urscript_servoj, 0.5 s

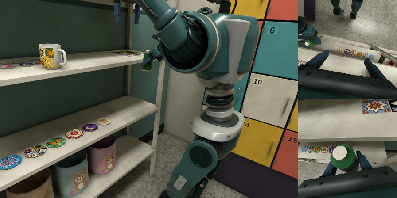R joints 120 39 -127 134 43 -58 99, 459 -110 1090, 70 18 -69, 25 -97 0, 55. L joints 140 27 -109 91 -46 97 -121, 403 109 1311, 0 0 -100, 0 100 0, 110. Torso joints 479. Camera -219 771 1302, 54 -76 -36, -79 -60 7
servoj([2.0965, 0.6872, -2.2108, 2.3351, 0.7488, -1.0173, 1.7258]) # right
rq_move(127) # right
servoj([2.4507, 0.4772, -1.8973, 1.5855, -0.8069, 1.6904, -2.1162]) # left
rq_move(0) # left
set_torso([0.479])

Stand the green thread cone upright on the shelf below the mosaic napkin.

servoj([1.6500, 0.6757, -2.2012, 2.2149, 0.3270, -1.0971, 1.8237]) # right
rq_move(150) # right
servoj([2.4530, 0.4765, -1.8962, 1.5813, -0.8049, 1.6947, -2.1175]) # left
set_torso([0.477])
